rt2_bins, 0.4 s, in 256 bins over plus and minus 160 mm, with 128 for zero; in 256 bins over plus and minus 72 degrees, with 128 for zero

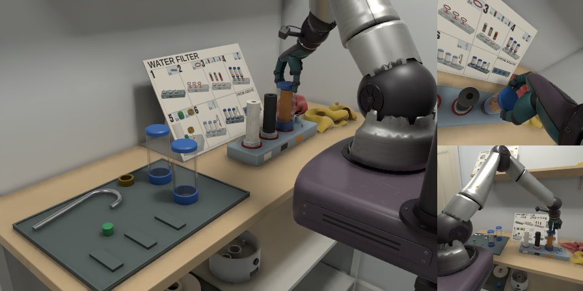R 483 -383 178, -1 1 -100, 92 -40 -1, 49, tips 13 14 124, 25 78 125, 6 78 125, -10 41 57, -22 41 53. Base. Camera -124 648 484, 60 -70 -39, -76 -65 0

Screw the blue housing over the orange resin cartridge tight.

0 128 128 127 128 128 67 166 129 129 128 128 128 128 128 128 128 127 129 128 128 129 127 128 128 128
